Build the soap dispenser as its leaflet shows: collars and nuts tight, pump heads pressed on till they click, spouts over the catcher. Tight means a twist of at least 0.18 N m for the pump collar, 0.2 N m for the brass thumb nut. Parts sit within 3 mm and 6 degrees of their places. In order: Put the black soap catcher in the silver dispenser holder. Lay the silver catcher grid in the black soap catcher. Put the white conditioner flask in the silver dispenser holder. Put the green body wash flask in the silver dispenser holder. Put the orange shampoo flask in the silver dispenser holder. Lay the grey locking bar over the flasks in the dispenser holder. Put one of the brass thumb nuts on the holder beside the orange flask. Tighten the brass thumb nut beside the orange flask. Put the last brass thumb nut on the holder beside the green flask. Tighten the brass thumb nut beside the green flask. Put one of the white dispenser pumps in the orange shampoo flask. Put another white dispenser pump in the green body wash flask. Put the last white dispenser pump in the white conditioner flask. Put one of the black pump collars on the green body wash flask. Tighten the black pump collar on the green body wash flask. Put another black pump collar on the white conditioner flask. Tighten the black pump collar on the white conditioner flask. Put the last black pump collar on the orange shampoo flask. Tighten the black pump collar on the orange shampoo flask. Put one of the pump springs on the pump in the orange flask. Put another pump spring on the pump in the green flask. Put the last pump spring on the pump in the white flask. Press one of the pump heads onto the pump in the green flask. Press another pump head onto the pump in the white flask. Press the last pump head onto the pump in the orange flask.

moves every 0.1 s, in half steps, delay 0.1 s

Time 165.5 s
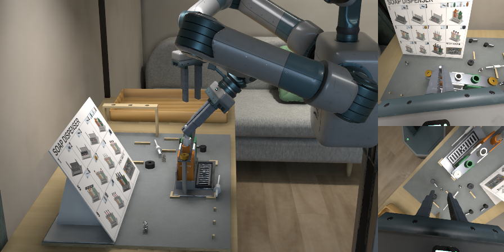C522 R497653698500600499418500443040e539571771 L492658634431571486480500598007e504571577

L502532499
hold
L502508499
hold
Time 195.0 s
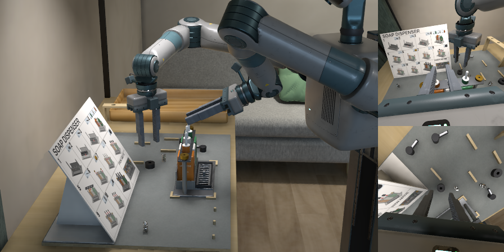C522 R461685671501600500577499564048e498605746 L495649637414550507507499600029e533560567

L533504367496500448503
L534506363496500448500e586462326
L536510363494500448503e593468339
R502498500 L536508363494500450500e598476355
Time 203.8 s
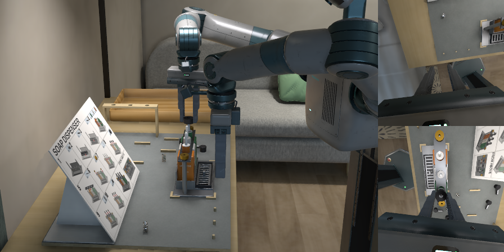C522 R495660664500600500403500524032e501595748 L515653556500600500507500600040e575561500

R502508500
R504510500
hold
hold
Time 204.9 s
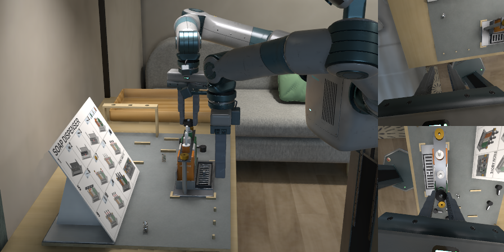C522 R495662664500600500403500524032e501596748 L515653556500600500507500600040e575561500

R502526500
R502518502
R502512502
hold
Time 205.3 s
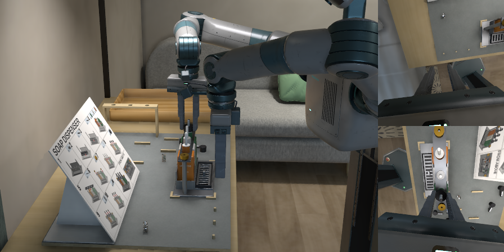C522 R495667664500600500403500524032e500599748 L515653556500600500507500600040e575561500

R502502500500500500514
R502500500500500500508
hold
hold
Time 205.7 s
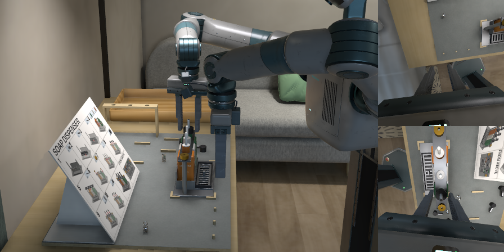C522 R495667664500600500403500524040e500599748 L515653556500600500507500600040e575561500

hold
R504498500
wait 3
R502502498
R502504498
R502506498
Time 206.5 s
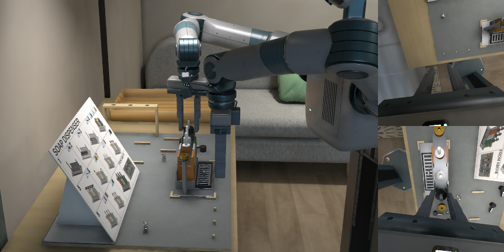C522 R495668664500600500403500524040e500599748 L515653556500600500507500600040e575561500

R502502498500500500460
R502500500
hold
hold
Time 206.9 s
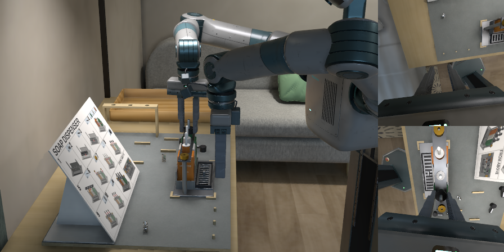C522 R495668663500600500403500524033e500599748 L515653556500600500507500600040e575561500

R502498500500508500500
R502498500500546500500
R502500500500592500500e500490500
R502500500500626500500
R502500500500642500500
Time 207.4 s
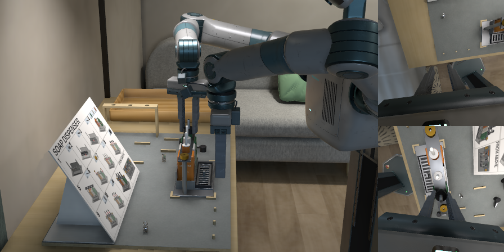C522 R495668663500600500410500544033e500599748 L515652556500600500507500600040e575560500

R502500500500646500500
R502500500500648500500e500492498
R502500500500650500500
R502500500500650500500
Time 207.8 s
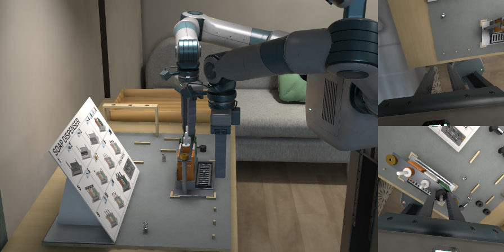C522 R495669663500600500469500595033e500598748 L515653556500600500507500600040e575560500

R502500500500650500500e500490496
R502498500500648500500
R502498502500648500500
R504498502500648500500e502486498
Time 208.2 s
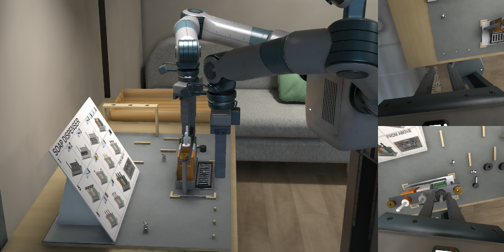C522 R495669663500600500551500586033e500596748 L515653556500600500507500600040e575560500

R504498502500650500500
R504498502500650500500
R504500500500648500500e500488496
R502500500500648500500
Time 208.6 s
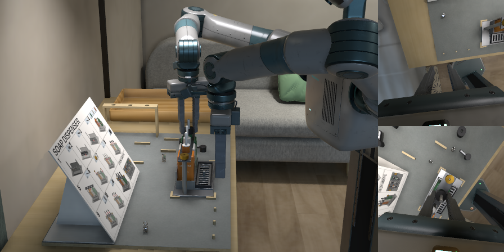C522 R495669663500600500598500519033e501594748 L515653556500600500507500600040e575560500

R502500500500648498500
R502500500500650498500e500488496
R504500500500650498500
R504498502500650500500
